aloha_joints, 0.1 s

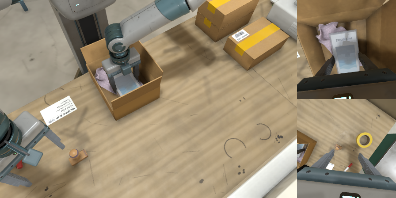R joints 122 53 -116 91 109 -89 14, 621 -400 241, 0 1 -100, 34 -94 -1, 100. L joints 104 3 -115 118 -89 63 -72, 417 -55 31, 1 0 -100, 7 100 0, 87. Torso joints 663. Camera 885 -258 809, -40 27 -88, 57 82 -1
[1.808, 0.061, -2.007, 2.066, -1.561, 1.097, -1.260, 0.68, 2.125, 0.918, -2.031, 1.589, 1.898, -1.554, 0.241, 0.78, 0.663]

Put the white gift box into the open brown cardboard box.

[1.808, 0.058, -2.006, 2.069, -1.562, 1.097, -1.253, 0.63, 2.125, 0.918, -2.031, 1.588, 1.898, -1.554, 0.241, 0.78, 0.663]
